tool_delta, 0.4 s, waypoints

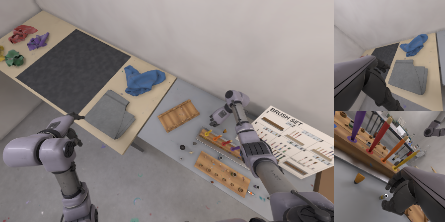R 318 859 273, -8 99 9, -72 0 -69, 27, tips 15 25 124, 22 67 125, 5 68 125, -11 40 66, -27 37 60. L -368 563 142, 0 100 0, 23 0 -97, 96, tips 15 12 123, 26 -105 124, 5 -106 125, -16 -106 122, -40 -102 103. Base. Head -14 68. Camera 1685, 0 93 38, 100 0 0

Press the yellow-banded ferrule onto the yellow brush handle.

R502500517500500500497t500501500i500498499m500497499l500501500 L500500500 B500500500
